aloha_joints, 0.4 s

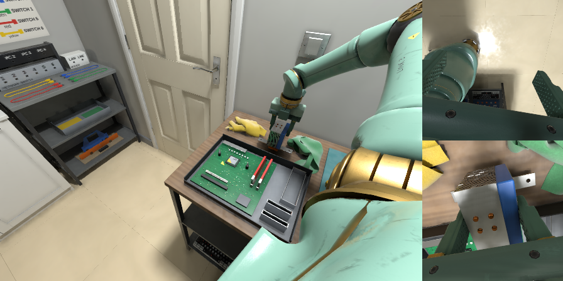R joints -15 113 -25 85 -72 58 42, 337 -630 115, 0 0 -100, -97 -24 0, 56. L joints 53 127 -63 127 127 -80 -64, 222 519 218, 1 0 -100, 100 0 1, 110. Torso joints 344. Base. Head -43 43. Camera 124 -57 566, 53 -50 -68, -68 -73 0
[0.924, 2.215, -1.099, 2.217, 2.218, -1.391, -1.111, 1.00, -0.254, 1.977, -0.428, 1.487, -1.251, 1.007, 0.741, 0.51, 0.344, 0.000, 0.000, 0.000, -0.752, 0.749]

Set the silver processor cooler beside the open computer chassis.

[0.925, 2.215, -1.100, 2.216, 2.217, -1.391, -1.112, 1.00, -0.289, 1.958, -0.400, 1.479, -1.264, 0.990, 0.756, 0.41, 0.345, 0.000, 0.000, 0.000, -0.751, 0.749]
